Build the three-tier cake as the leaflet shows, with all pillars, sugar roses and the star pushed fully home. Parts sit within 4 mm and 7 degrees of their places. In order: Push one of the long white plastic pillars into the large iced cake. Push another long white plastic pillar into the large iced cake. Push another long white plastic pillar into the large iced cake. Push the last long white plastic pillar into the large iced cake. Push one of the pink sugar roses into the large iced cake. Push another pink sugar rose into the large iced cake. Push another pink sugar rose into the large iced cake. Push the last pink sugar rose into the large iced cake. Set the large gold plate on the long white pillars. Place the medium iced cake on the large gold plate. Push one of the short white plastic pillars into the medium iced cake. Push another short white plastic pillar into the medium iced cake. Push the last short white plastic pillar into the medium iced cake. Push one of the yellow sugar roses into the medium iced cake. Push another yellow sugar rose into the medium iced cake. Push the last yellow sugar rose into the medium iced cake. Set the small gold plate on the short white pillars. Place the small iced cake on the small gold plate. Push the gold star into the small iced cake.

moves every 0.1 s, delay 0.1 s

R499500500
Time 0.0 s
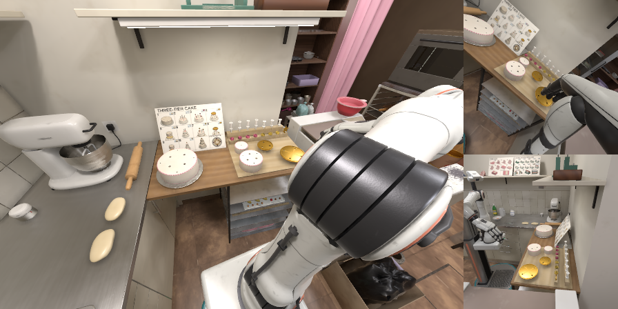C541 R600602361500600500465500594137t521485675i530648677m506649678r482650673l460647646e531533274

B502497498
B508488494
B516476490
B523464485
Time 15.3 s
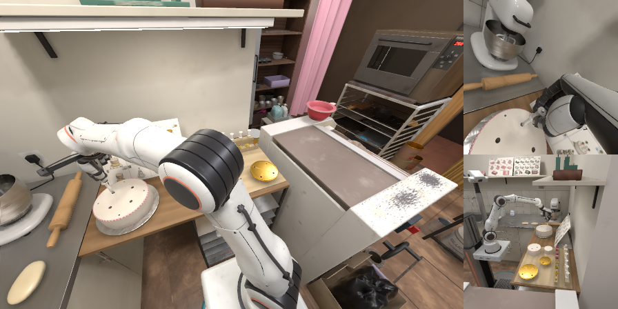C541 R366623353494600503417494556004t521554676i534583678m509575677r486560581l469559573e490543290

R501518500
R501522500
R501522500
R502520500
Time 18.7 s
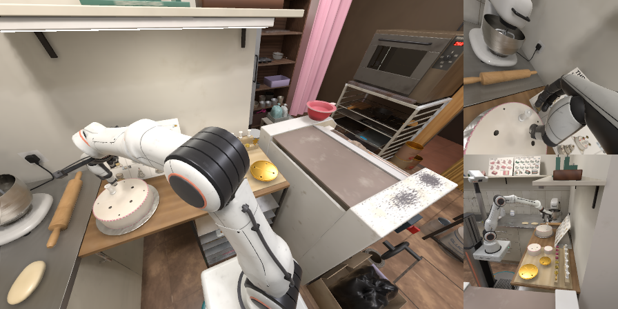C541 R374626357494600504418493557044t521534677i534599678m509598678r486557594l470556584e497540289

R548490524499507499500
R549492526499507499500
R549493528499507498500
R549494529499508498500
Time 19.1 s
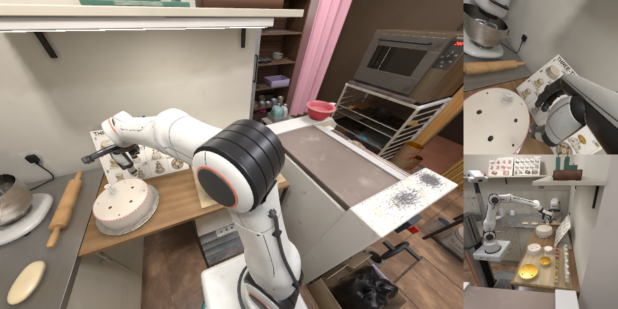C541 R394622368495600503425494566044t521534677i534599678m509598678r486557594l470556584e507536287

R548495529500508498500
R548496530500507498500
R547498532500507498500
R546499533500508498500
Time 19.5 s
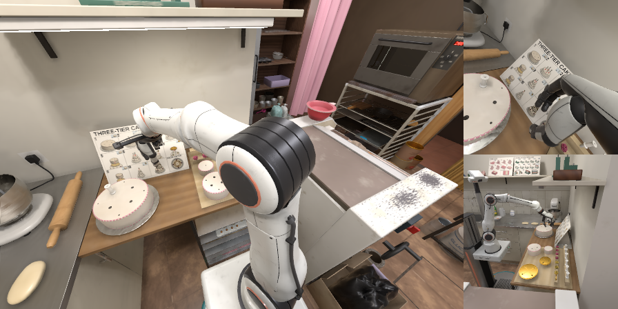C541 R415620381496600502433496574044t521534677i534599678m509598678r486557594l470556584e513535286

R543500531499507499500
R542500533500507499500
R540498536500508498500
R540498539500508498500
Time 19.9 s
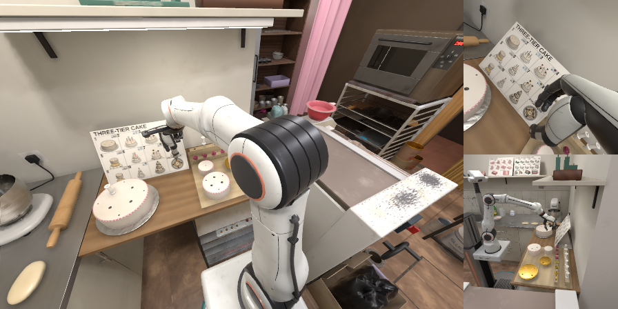C541 R433620396497600501441497581044t521534677i534599678m509598678r486557594l470556584e515535288

R539501541500507499500
R536504543500507499500
R532504545500508498500
R526504546501508498500
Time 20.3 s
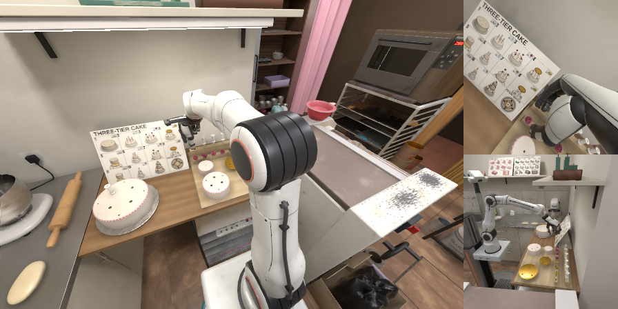C541 R449621415499600500451499587044t521534677i534599678m509598678r486557594l470556584e514538298

R521504549501507499500
R515506550501507499500
R508509547501507499500
R503512539501505499500
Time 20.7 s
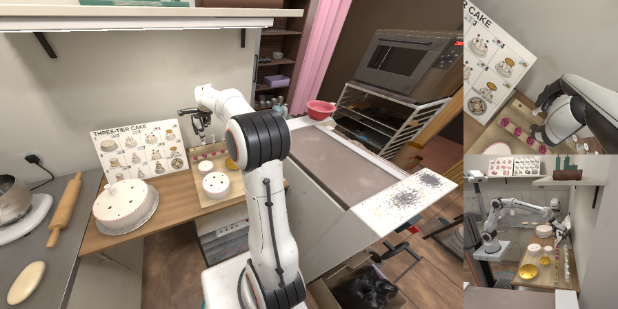C541 R457624436500600499460501592044t521534677i534599678m509598678r486557594l470556584e510546314

R499513529502503500500
R497512518
R498509508502501500500
R499505503
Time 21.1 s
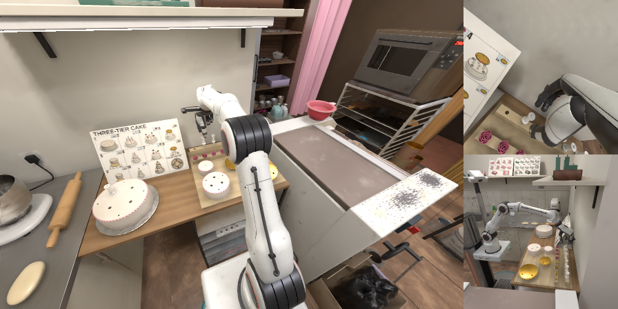C541 R457629447501600499464501593044t521534677i534599678m509598678r486557594l470556584e508552322

R499502500
hold
hold
hold
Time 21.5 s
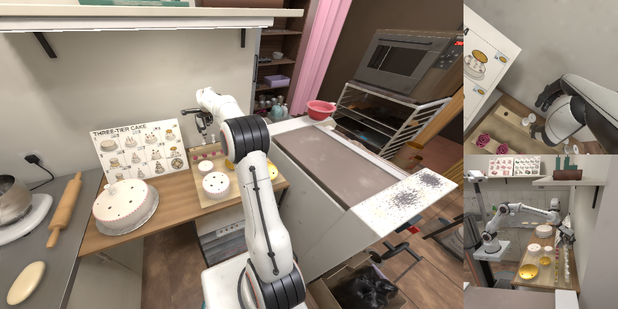C541 R456631448501600500465500593044t521534677i534599678m509598678r486557594l470556584e508552322

R500505499
R499513500
R498521499
R499524499
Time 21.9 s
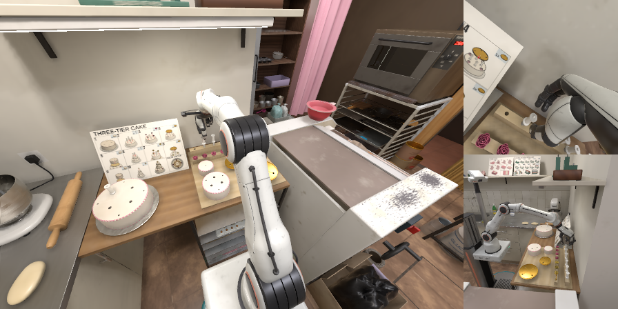C541 R456634448501600500465500594044t521534677i534599678m509598678r486557594l470556584e507553323

R500519498
R500511499
R500504499
hold
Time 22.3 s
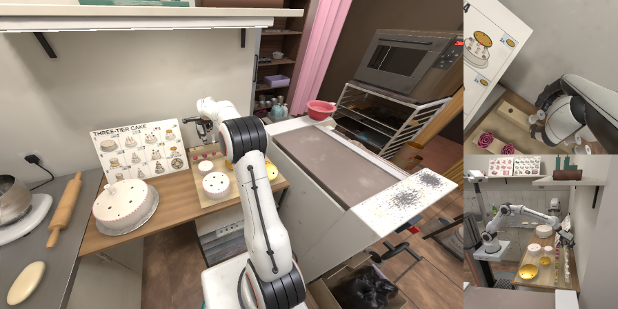C541 R455642448501600500464500593044t521534677i534599678m509598678r486557594l470556584e507554324

hold
Rt500503500i500497500m500497500
Rt500505500i500495500m500494500
Ri500495500
Rt500504500i500495500m500494500
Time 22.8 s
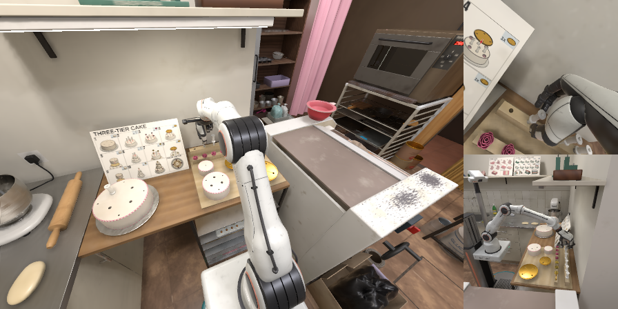C541 R455642448501600500465500593036t522538677i534595678m509594678r486557594l470556584e507554324

Rt500504500i500495500m500494500
Rt500504500i500495500m500494500
Rt500504500i500494500m500494500
Rt500504500i500494500m500494500
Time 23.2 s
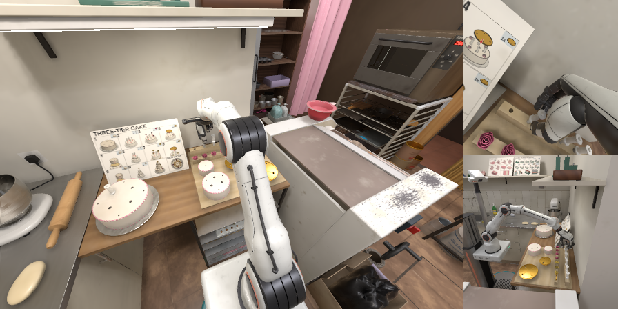C541 R455642448501600500465500593025t522542677i534589678m509587678r486557594l470556584e507554324

Rt500504500i500494500m500494500
Rt499504500i500494500m500494500
Rt499504500i500494500m500494500
Rt500504500i500494500m500494500
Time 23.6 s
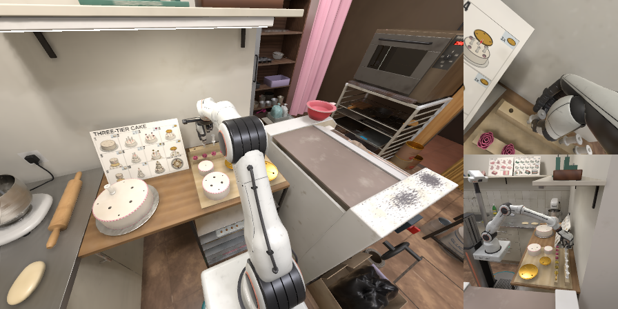C541 R455642448501600500465500593012t521547677i534581678m509579678r486557594l470556584e507554324

Rt500505500i500494499m500495499
Rt500502499i500498499m500498499
Rt501506498i499498499m499498498r500501498l500500498
Rt501510497i499497499m499497498r500500496l501500496
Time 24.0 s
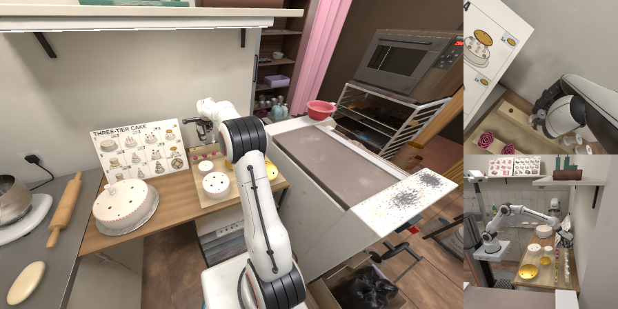C541 R455642448501600500465500593007t521548677i534577678m509576678r486557594l470556584e507554324

Rr500500496
Ri499494498m500496499r500500496l501501496
Rt500506499r500500496l501501496
R500493499t500505499i499495498m500497499r500500496
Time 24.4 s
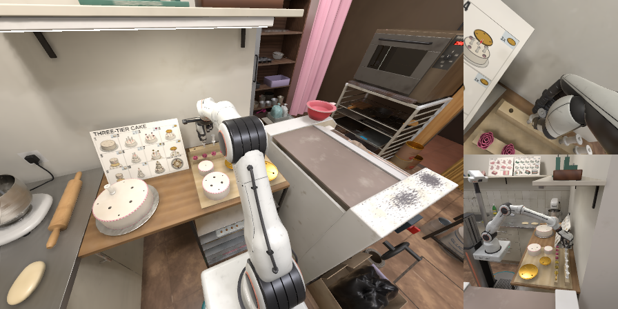C541 R455642448501600500465500593005t521551676i534578678m509575678r486557588l470556579e507554324

R500484499m500498499r500501496l500501497
R500472500r500501496l500501497
R500463499
R499456492500499500500t501507498r499502498l500501498
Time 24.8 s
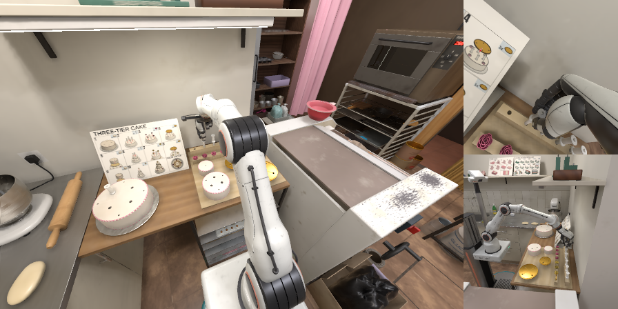C541 R455634448501600501465500594005t521550677i534577678m509574678r486558583l470558575e507552322

R497456482500497500500t501508498r499502498
R492462468500495500500i498495499r499502498l500501498
R487472457499494500500t501509497i498494498m500497498r500502498
R483479452499493500500r500502498
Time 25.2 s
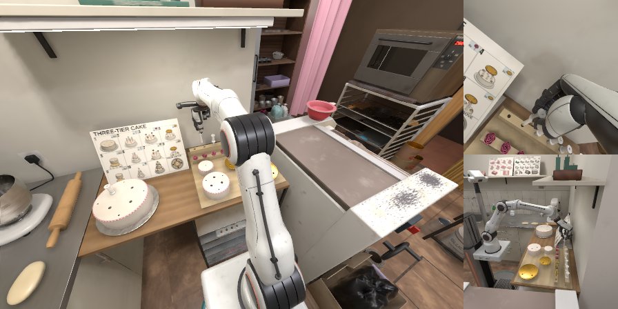C541 R452617438500600501460499592005t521551677i534578679m509575678r486560581l469559573e510544311

R479484452499493500500
R476489453499493500500m500497499
R475491455499493500500
R473494455498493500500
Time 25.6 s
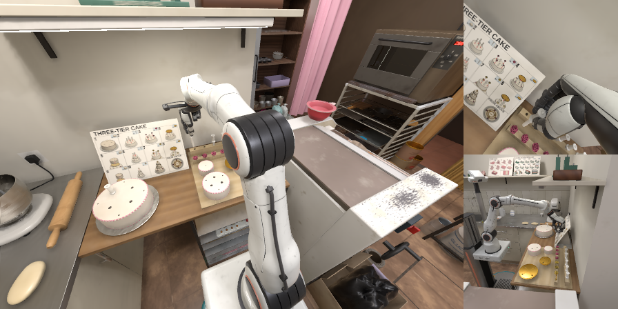C541 R442610418500600502450498587004t521550676i534577678m509574678r486561580l469559572e512538298

R471496456498493500500
R470497457499493500500
R468496457499493500500
R466496456499493500500
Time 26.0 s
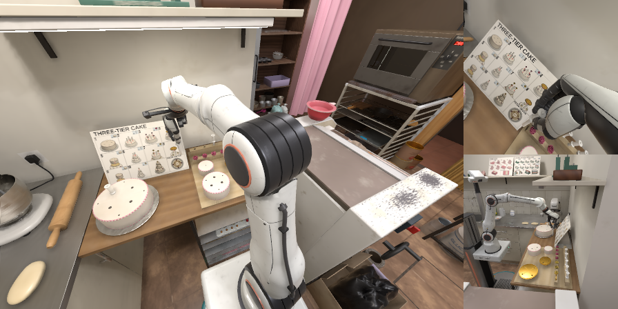C541 R429608399500600502442499581004t521550676i534577678m509574678r486561580l469559572e513536289

R465497455499493500500
R467498457499493500500
R467500458499493501500
R466502459499493501500
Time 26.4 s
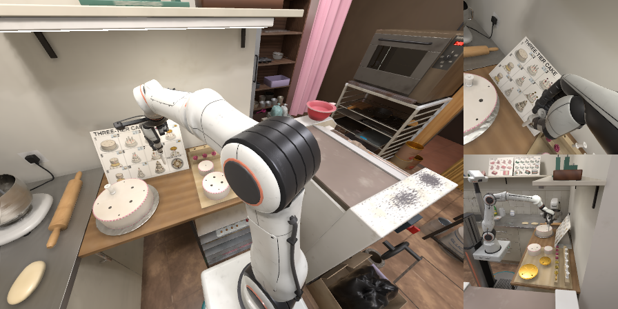C541 R414608380501600502434500575004t521550676i534577678m509574678r486561580l469559572e512535284

R465503459499493501500
R464504459499493501500
R465504460499493501500
R466504461499493500500
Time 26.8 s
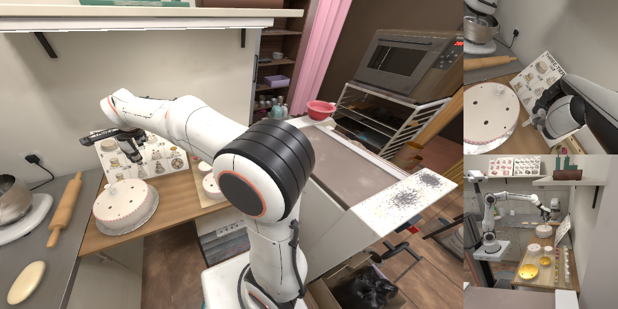C541 R398609362501600501426500567004t521551676i534577678m509574678r486561580l469559572e509535283

R466504462499493501500
R467505464499493501500
R469506467499494501500
R472507472499496501500
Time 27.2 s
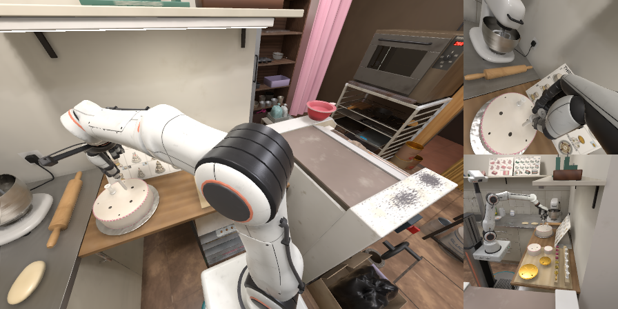C541 R383612345501600501420500559004t521551676i534577678m509574678r486561580l469559572e503537283

R477507476499497501500
R484508481
R489508487
R495509494
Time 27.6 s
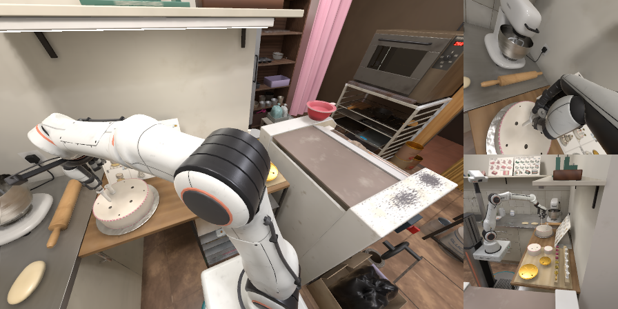C541 R373616336501600500417501556004t521551676i534577678m509574678r486561580l469559572e498538282

R499507498500500501500
R502504500
R502500500
Rt500508498m500498500
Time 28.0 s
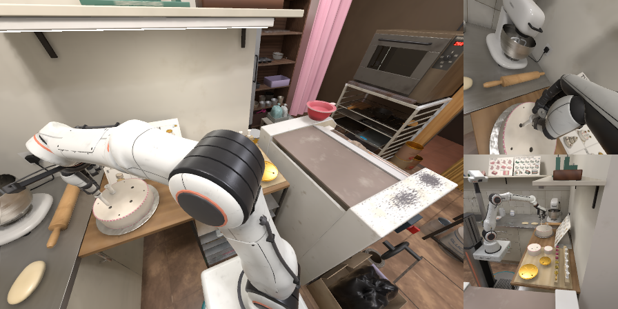C541 R372619335501600500417500556004t521551676i534577678m509574678r486561580l469559572e497538282

hold
hold
R502502499501500502500
R503505498501500503500
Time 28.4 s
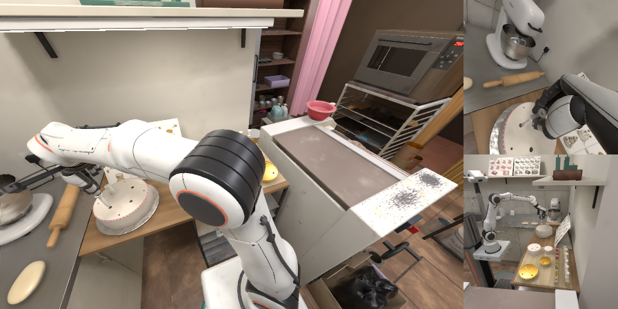C541 R372619335500600501417500556004t521550676i534577678m509574679r486561580l469559572e498538282

R504508497501499503500
R503509498
R502510499500500501500
R501512500
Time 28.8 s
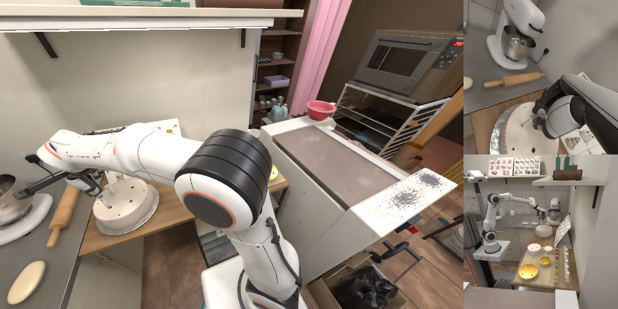C541 R373623334497600502417496556004t521550676i534577678m509574678r486561580l469559572e499537282

R502518500
R502526500
R502530499
R502532498t502509498m500497499
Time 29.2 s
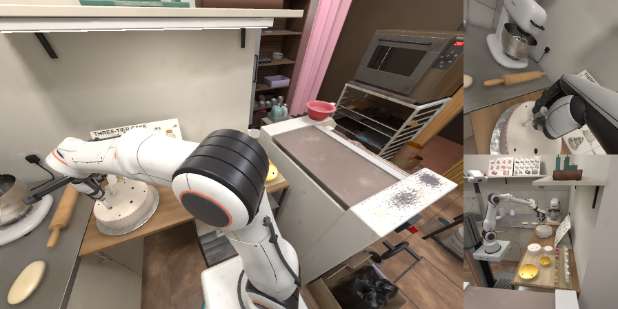C541 R372628335495600502417495556004t520550676i534577678m509573677r486561580l469559572e497538282

R501529499
R501515500
R502509500
R501506500
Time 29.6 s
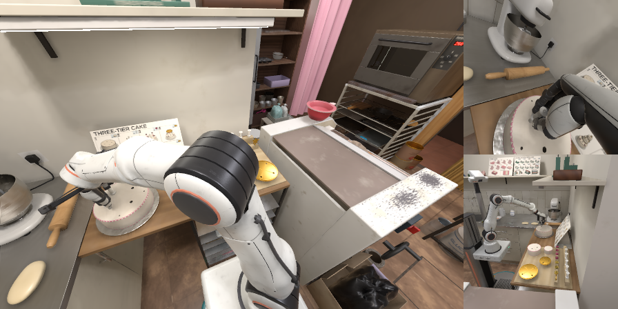C541 R372639334497600502417496556004t520550677i534578678m509573677r486561580l469559572e495539283

R501502500
hold
hold
Rt501507498i499496498m500499499
